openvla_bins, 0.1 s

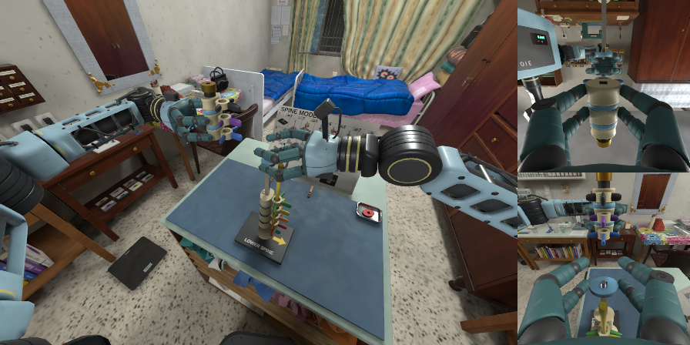R 21 -42 358, -87 -8 49, 43 -61 66, 38, tips 19 -27 131, 19 27 131, -19 28 131, -19 -28 131. L -99 -108 379, 89 30 -33, 45 -61 65, 39, tips 18 27 131, 19 -29 131, -19 -27 131, -19 27 131. Base. Camera 583, 0 -73 -68

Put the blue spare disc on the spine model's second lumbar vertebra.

128 132 132 128 128 128 87 128 128 128 128 128 128 128 128 128 128 128 128 128 128 128 128 128 128 56 128 128 128 128 128 128 128 128 128 128 128 128 128 128 128
